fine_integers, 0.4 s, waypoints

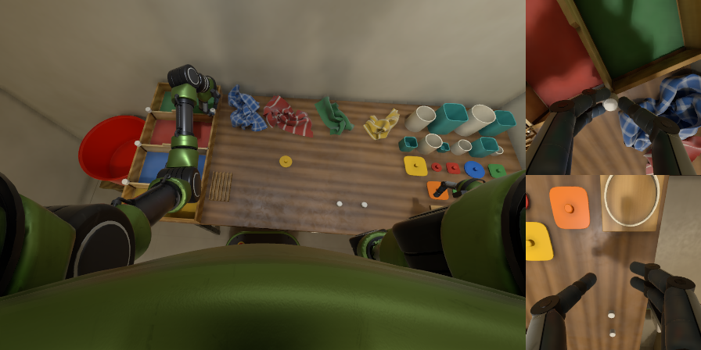R 259 -610 126, 0 0 -100, -100 -2 0, 45, tips 0 -32 146, 12 30 147, -12 30 147. L 678 214 97, 2 2 -100, 83 -56 0, 11, tips 0 14 146, 12 -12 146, -12 -16 146. Base. Head 0 69. Camera 89 -1 836, 36 0 -93, 0 -100 0
25896,-61015,12643,-22382,22001,11,4477,0,-3164,14556,1151,3023,14677,-1152,3023,14677,67761,21419,9705,-27661,-14685,-420,1126,0,1413,14557,1152,-1208,14629,-1151,-1639,14596,0,0,0,1,12004

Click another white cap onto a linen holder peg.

25922,-60974,12662,-22534,21932,-75,4508,0,-3178,14564,1151,2997,14671,-1151,2997,14671,67803,21461,9280,-27707,-14711,-260,0,0,927,14403,1152,-1077,14561,-1151,-871,14419,-21,0,0,2,11989
